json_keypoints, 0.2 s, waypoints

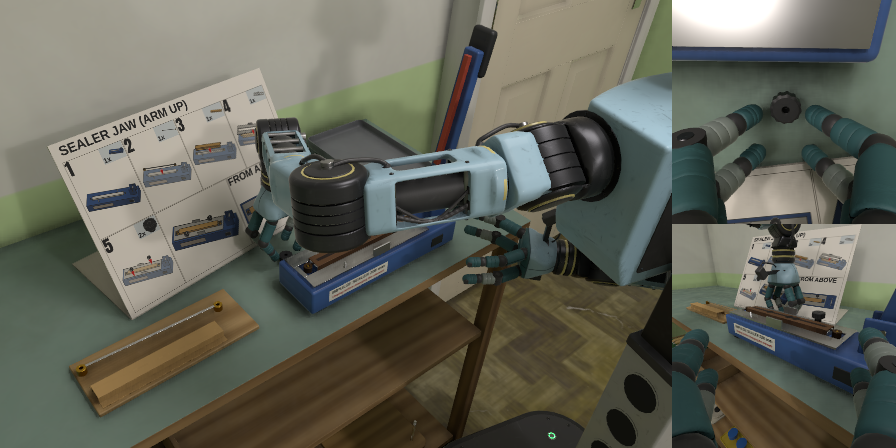R 206 196 92, 56 83 -2, 83 -56 1, 112, tips 19 -66 131, 19 66 131, -19 66 131, -19 -66 131. L 394 478 31, 0 0 -100, -26 97 0, 32, tips 19 24 131, 19 -24 131, -19 -23 131, -19 23 131. Base. Camera -430 750 757, 71 -33 -62, -39 -92 4
{"right": {"points": [139.0, 96.2, 94.3, 151.1, 232.5, 92.1, 260.5, 159.2, 92.8], "thumb": [18.6, -65.9, 131.1], "index": [18.6, 65.7, 131.2], "middle": [-18.6, 65.7, 131.2], "ring": [-18.6, -65.8, 131.2]}, "left": {"points": [393.6, 477.5, 151.0, 386.8, 502.6, 31.1, 400.3, 452.7, 31.0], "thumb": [18.5, 23.8, 130.6], "index": [18.6, -24.1, 130.9], "middle": [-18.6, -23.0, 130.8], "ring": [-18.6, 23.2, 130.7]}, "base": [0.0, 0.0, 0.000]}

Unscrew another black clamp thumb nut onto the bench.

{"right": {"points": [138.7, 96.1, 94.3, 150.8, 232.4, 92.0, 260.2, 159.1, 93.0], "thumb": [18.6, -65.8, 131.2], "ring": [-18.6, -65.7, 131.2]}, "left": {"points": [393.3, 478.4, 170.2, 386.3, 503.6, 50.3, 399.8, 453.4, 50.2], "thumb": [18.5, 23.7, 130.6], "index": [18.6, -24.2, 130.8], "middle": [-18.6, -23.7, 130.9], "ring": [-18.6, 24.2, 131.1]}, "base": [-0.1, 0.0, 0.000]}
